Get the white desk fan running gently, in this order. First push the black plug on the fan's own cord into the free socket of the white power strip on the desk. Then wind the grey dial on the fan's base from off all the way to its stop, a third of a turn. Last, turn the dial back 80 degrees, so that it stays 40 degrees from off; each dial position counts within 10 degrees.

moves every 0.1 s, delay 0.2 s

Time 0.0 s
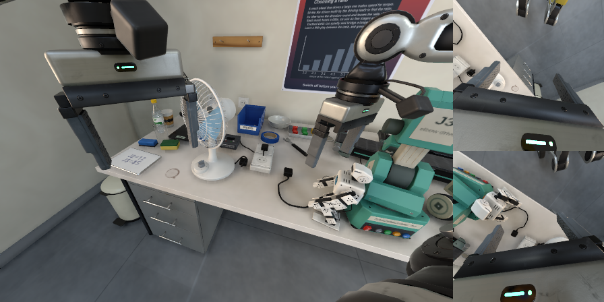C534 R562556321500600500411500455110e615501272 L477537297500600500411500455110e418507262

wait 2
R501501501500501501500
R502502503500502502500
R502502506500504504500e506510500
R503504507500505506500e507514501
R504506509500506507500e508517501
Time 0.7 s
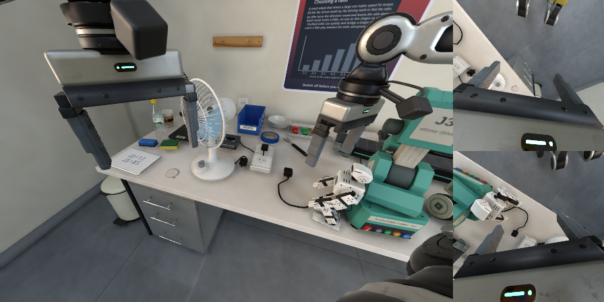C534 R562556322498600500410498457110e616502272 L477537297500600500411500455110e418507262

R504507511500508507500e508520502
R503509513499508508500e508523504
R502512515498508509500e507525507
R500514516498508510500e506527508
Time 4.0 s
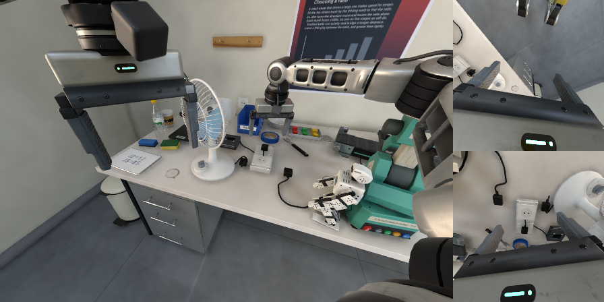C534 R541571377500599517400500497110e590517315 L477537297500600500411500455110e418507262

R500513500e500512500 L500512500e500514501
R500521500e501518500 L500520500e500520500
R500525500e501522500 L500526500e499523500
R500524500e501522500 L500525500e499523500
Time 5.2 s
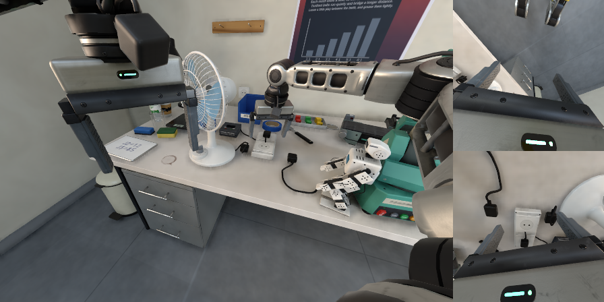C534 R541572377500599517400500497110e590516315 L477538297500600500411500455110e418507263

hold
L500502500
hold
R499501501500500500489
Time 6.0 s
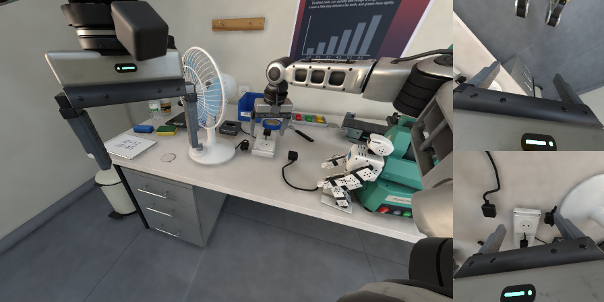C534 R540572379500599517400500497087e589517315 L477537297500600500411500455110e418507262

R492507514500501500500
R491508514501501500487
R490508514501502500500
R490508514500503500491
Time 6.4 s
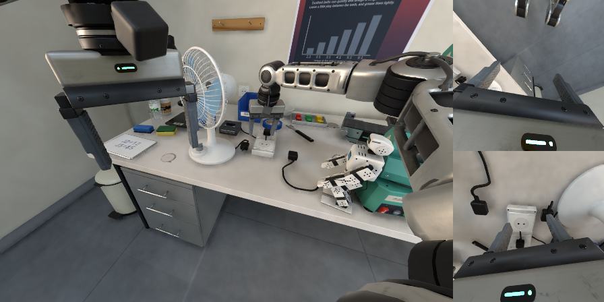C534 R536575384500599517400500499059e583518319 L477537297500600500411500455110e418507262

R491509514500503500500
R492510513500502500496
R492510511500502500500
R490509510501503500500
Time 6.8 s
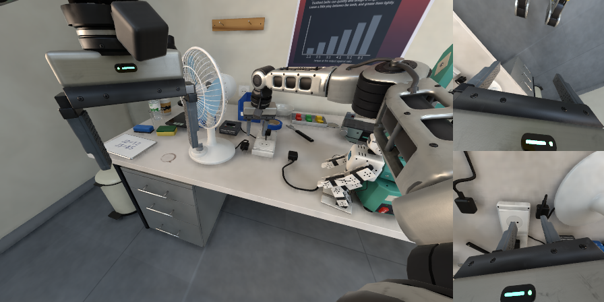C534 R532578390501599517400500503045e575519322 L477537297500600500411500455110e418507262

R489508509501504500500
R488508509500504500500
R487507507500504500500
R488507504500505500500
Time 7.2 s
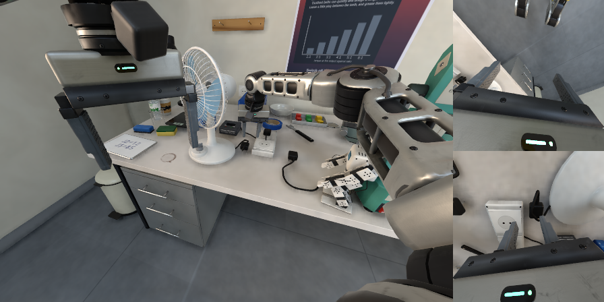C534 R528582395502599517400500508045e568522325 L477537297500600500411500455110e418507262

R492507502501505500500
R495509501501505500500
R497509500500506500500e495501500
R498509500500506500500e495500500
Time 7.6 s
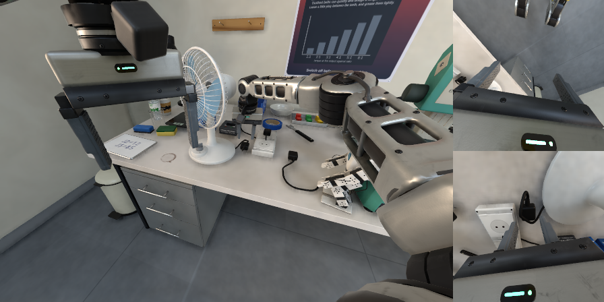C534 R524585396503598517401500515045e561524326 L477537297500600500411500455110e418507262

R499508500500506500500
R500508500500506500500
R500508500500506500500
R500507499500505500500
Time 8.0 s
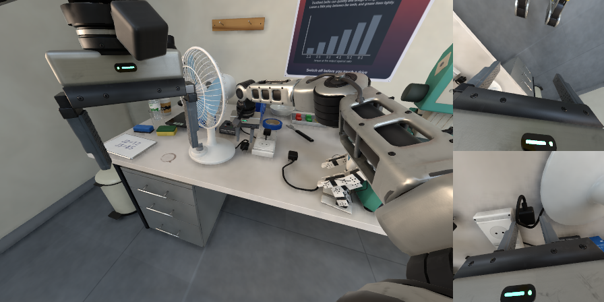C534 R523589396504598517403500524045e559525327 L477537297500600500411500455110e418507262

hold
R500501500
hold
hold
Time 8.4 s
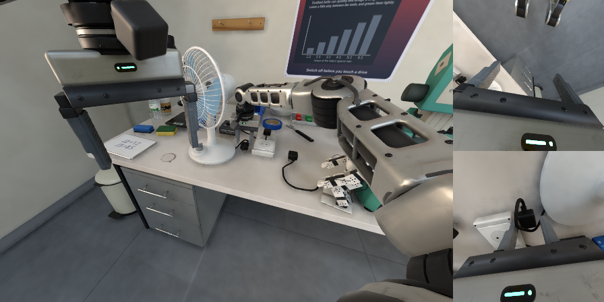C534 R523591396506598517404500529045e558526327 L477537297500600500411500455110e418507262

R499502500
R500504500
R501506501
R501507501
R501508500
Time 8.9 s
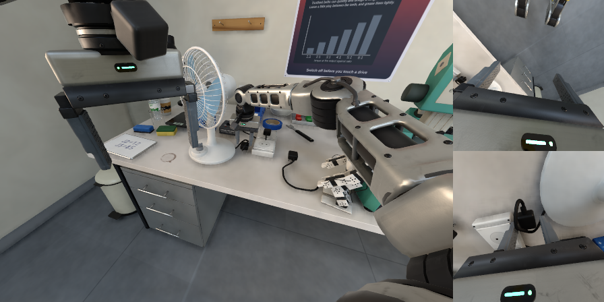C534 R523593396505598517404500529045e558527327 L477537297500600500411500455110e418507262

R501507500
R501506500
R501505500
hold
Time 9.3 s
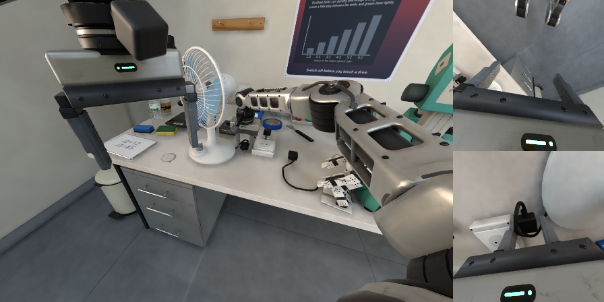C534 R523596396505598516404500529045e558528327 L477537297500600500411500455110e418507262

hold
R500500500500500500460
R500500500500500500460
R500500500500500500490
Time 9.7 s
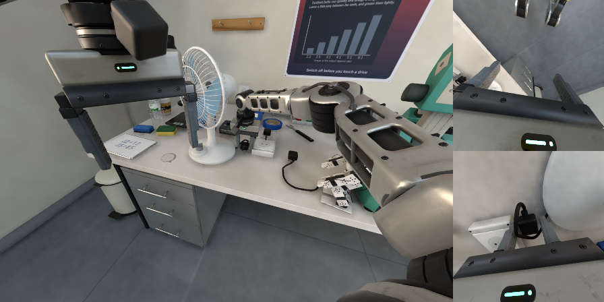C534 R524597396505598517404500529040e558529327 L477537297500600500411500455110e418507262

R500500500500500500490
R500500500500500500490
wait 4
R500497500
R500494500
R500491500
R501489501
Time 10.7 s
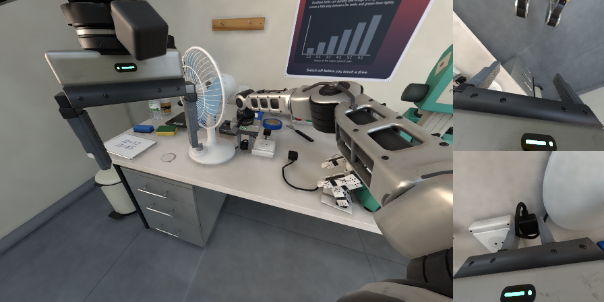C534 R523596396505599516404500529035e559529327 L477537297500600500411500455110e418507262

R503488501
R505487502
R508486503
R510486503
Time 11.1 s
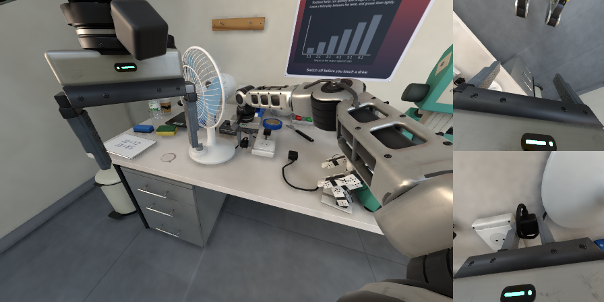C534 R523593396505599515404500528035e559528327 L477537297500600500411500455110e419507262

R512488503
R513490503
R513492503
R511493503
